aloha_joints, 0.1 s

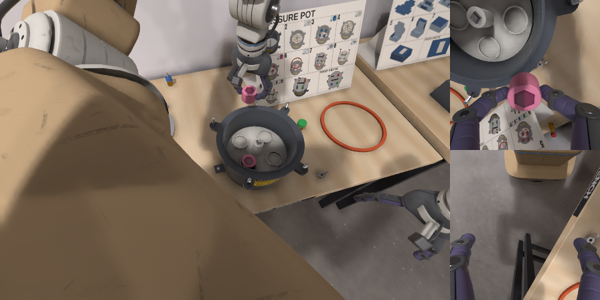R joints 93 5 -97 81 -84 3 76, 398 -93 128, 0 0 -100, 0 100 0, 126, tips 0 -74 146, 0 74 147. L joints 125 52 -122 127 -75 4 101, 348 353 197, 14 7 -99, -50 86 -1, 36, tips 0 26 146, 0 -26 146. Torso joints 515. Base. Head 55 60. Camera 59 57 588, 28 41 -87, 82 -57 0
[2.181, 0.906, -2.137, 2.221, -1.318, 0.071, 1.769, 0.28, 0.000, 0.026, 0.146, 0.000, -0.026, 0.146, 1.621, 0.089, -1.686, 1.420, -1.465, 0.047, 1.331, 1.00, 0.000, -0.074, 0.146, 0.000, 0.074, 0.147, 0.515, 0.000, 0.000, 0.000, 0.959, 1.046]

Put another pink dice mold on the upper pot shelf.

[2.119, 0.766, -2.097, 2.214, -1.267, 0.065, 1.861, 0.17, 0.000, 0.013, 0.142, 0.000, -0.007, 0.140, 1.622, 0.089, -1.685, 1.422, -1.466, 0.047, 1.334, 1.00, 0.000, -0.074, 0.146, 0.000, 0.074, 0.147, 0.515, 0.000, 0.000, 0.000, 0.959, 1.046]
